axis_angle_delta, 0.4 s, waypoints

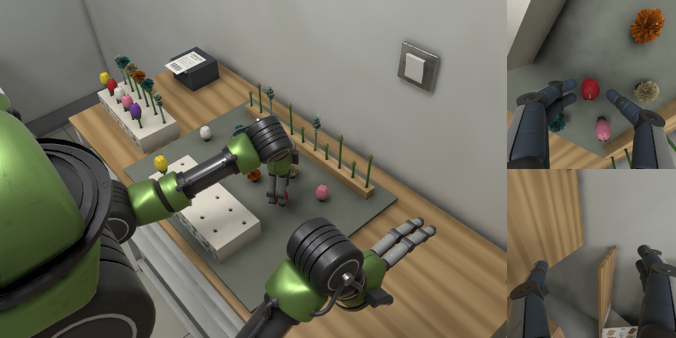R 521 -259 234, 88 -6 -47, 47 4 88, 126, tips 0 -75 146, 12 74 147, -12 74 147. L 582 123 60, 0 0 -100, 82 58 0, 43, tips 0 30 146, 12 -30 146, -12 -29 146. Base. Camera 103 -487 909, 39 59 -70, 78 -62 -8

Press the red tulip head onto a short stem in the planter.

right position: 0.0 0.0 0.0; index: 0.0 0.0 0.0; middle: 0.0 0.0 0.0
left position: 0.0 0.1 -1.6; rotation: -0.38 -0.92 -0.13 0.1; gripper: 3.1; thumb: 0.0 -0.7 0.0; index: 0.0 0.6 0.0; middle: 0.0 0.6 0.0
base: 0.0 0.0 0.0
